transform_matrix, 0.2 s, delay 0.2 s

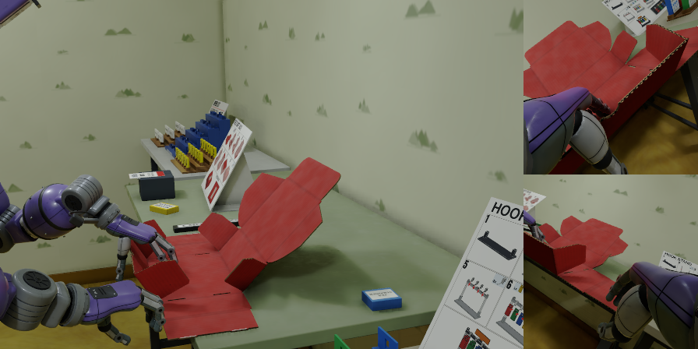R 415 -282 828, 39 32 -86, 87 18 46, 36, tips 15 21 124, 21 72 125, 4 73 125, -12 73 122. L 464 31 808, 13 -4 -99, -95 29 -13, 96, tips 15 13 123, 21 -105 124, 4 -107 125, -13 -107 121. Base. Camera 344 -1295 1305, 28 94 -21, 96 -29 -3
right matrix: -0.308 0.869 0.388 0.415 0.928 0.184 0.324 -0.282 0.210 0.460 -0.863 0.828; gripper: 0.036; thumb: 0.015 0.021 0.124; index: 0.021 0.072 0.125; middle: 0.004 0.073 0.125; ring: -0.012 0.073 0.122
left matrix: -0.288 -0.949 0.128 0.464 -0.958 0.285 -0.038 0.031 0.000 -0.133 -0.991 0.808; gripper: 0.096; thumb: 0.015 0.013 0.123; index: 0.021 -0.105 0.124; middle: 0.004 -0.107 0.125; ring: -0.013 -0.107 0.121
base: 0.000 0.000 0.000

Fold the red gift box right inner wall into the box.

right matrix: -0.451 0.706 0.546 0.409 0.888 0.296 0.352 -0.294 0.087 0.643 -0.761 0.780; index: 0.021 0.073 0.125; ring: -0.013 0.073 0.122
left matrix: -0.286 -0.955 0.083 0.461 -0.958 0.285 -0.027 0.032 0.002 -0.087 -0.996 0.799; gripper: 0.088; thumb: 0.015 0.012 0.123; index: 0.021 -0.105 0.125; middle: 0.004 -0.098 0.128; ring: -0.013 -0.106 0.121
